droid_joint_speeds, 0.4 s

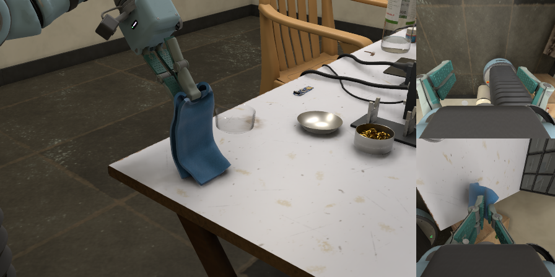R joints 19 0 88 -43 -104 -9, 392 -369 117, -3 -67 -74, -5 -74 67, 6. L joints 67 0 46 0 -113 0, 552 212 261, 0 0 -100, 0 -100 0, 120. Torso joints 344. Camera -106 -857 395, 66 59 -45, 67 -74 0

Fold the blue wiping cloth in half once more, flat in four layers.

[0.10, 0.80, 0.21, 1.31, -0.35, 0.01, 0.96, 0.00, 0.00, 0.01, 0.00, -0.01, 0.00, 0.00, 0.000]
